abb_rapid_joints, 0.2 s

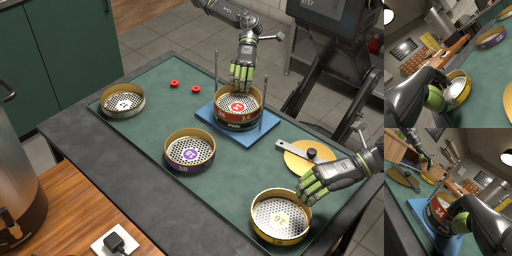R joints 62 44 -88 130 3 -56 73, 441 -19 83, 40 27 -88, 73 48 48, 0, tips 16 41 123, 21 57 125, 4 53 125, -12 57 121, -27 68 109. L joints 49 51 -38 65 100 -43 -46, 646 369 79, 35 -21 -91, -78 47 -41, 34, tips 15 -22 124, 21 -71 125, 5 -71 125, -13 -71 121, -27 -74 109. Torso joints 409. Camera 1241 614 899, -47 -54 -70, -73 68 -3
T_ROB_R: MoveAbsJ [61.7,44.1,-87.5,130.2,2.8,-55.9,73.0], vmax, fine, tool0;
T_ROB_R: g_MoveTo 0.0;
T_ROB_R: Set_thumb [15.6,41.3,123.4];
T_ROB_R: Set_index [21.4,57.3,124.9];
T_ROB_R: Set_middle [4.4,53.2,124.9];
T_ROB_R: Set_ring [-12.1,57.0,120.8];
T_ROB_R: Set_little [-26.8,67.6,108.6];
T_ROB_L: MoveAbsJ [49.2,51.3,-38.5,64.7,100.0,-43.5,-46.0], vmax, fine, tool0;
T_ROB_L: g_MoveTo 34.1;
T_ROB_L: Set_thumb [14.6,-22.2,123.9];
T_ROB_L: Set_index [20.9,-71.3,125.1];
T_ROB_L: Set_middle [4.5,-71.3,125.0];
T_ROB_L: Set_ring [-12.7,-71.3,121.4];
T_ROB_L: Set_little [-27.3,-73.6,109.2];
Set_torso [409.2];

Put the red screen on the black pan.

T_ROB_R: MoveAbsJ [61.8,44.1,-87.5,130.2,2.9,-55.9,73.0], vmax, fine, tool0;
T_ROB_R: Set_thumb [15.1,42.7,122.9];
T_ROB_R: Set_index [21.3,56.8,124.5];
T_ROB_R: Set_middle [4.4,52.7,124.5];
T_ROB_R: Set_ring [-12.0,57.0,120.7];
T_ROB_L: MoveAbsJ [47.1,50.1,-38.0,63.3,100.1,-41.9,-48.2], vmax, fine, tool0;
T_ROB_L: Set_thumb [14.5,-22.3,123.9];
T_ROB_L: Set_little [-27.3,-73.1,109.0];
